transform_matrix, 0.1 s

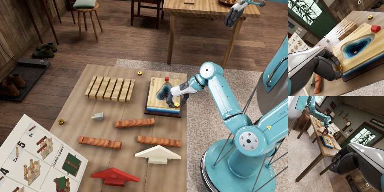R 340 -413 204, 16 30 -94, 47 81 34, 12, tips 16 33 125, 21 60 126, 4 60 125. L 457 180 71, 0 1 -100, -90 -44 0, 22, tips 15 -28 124, 24 -65 125, 6 -64 125. Base. Camera 354 795 748, 27 -64 -72, -92 -40 1
right matrix: -0.867 0.471 0.165 0.340 0.499 0.814 0.297 -0.413 0.005 0.339 -0.941 0.204; gripper: 0.012; thumb: 0.016 0.033 0.125; index: 0.021 0.060 0.126; middle: 0.004 0.060 0.125
left matrix: 0.441 -0.897 -0.001 0.457 -0.897 -0.441 0.006 0.180 -0.005 -0.002 -1.000 0.071; gripper: 0.022; thumb: 0.015 -0.028 0.124; index: 0.024 -0.065 0.125; middle: 0.006 -0.064 0.125
base: 0.000 0.000 0.000

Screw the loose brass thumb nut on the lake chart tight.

right matrix: -0.867 0.471 0.165 0.340 0.499 0.814 0.297 -0.414 0.005 0.339 -0.941 0.203; gripper: 0.011; thumb: 0.016 0.034 0.124; index: 0.021 0.061 0.126; middle: 0.004 0.060 0.126
left matrix: 0.283 -0.959 0.001 0.457 -0.959 -0.283 0.005 0.181 -0.005 -0.002 -1.000 0.071; gripper: 0.017; thumb: 0.016 -0.036 0.121; index: 0.023 -0.063 0.124; middle: 0.006 -0.062 0.123
